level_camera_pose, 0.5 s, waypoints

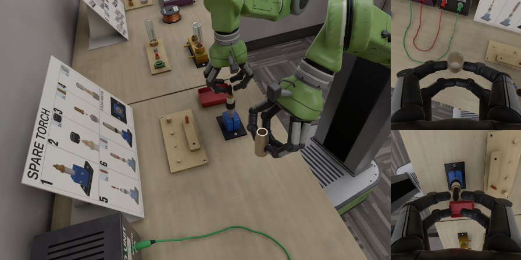R 33 495 578, 0 100 0, -99 0 -14, 16, tips 18 -15 131, 18 16 131, -18 16 130, -18 -15 130. L 88 445 330, -49 83 -27, -48 1 88, 20, tips 18 17 131, 18 -20 131, -18 -5 131, -18 5 131. Base. Camera 640, -9 75 65, 99 12 0
R508624394500600500401500486016t500500500i500500500m500500500r500500500 L522611332451583473452501588020t500500500i500500500m500500500r500500500 B500500500

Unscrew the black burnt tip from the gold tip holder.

R508624394500600500401500483011t500502500i500497500m500490500r500510500 L522611332451583473452500588005t501492495i505512495m500512493r500488493
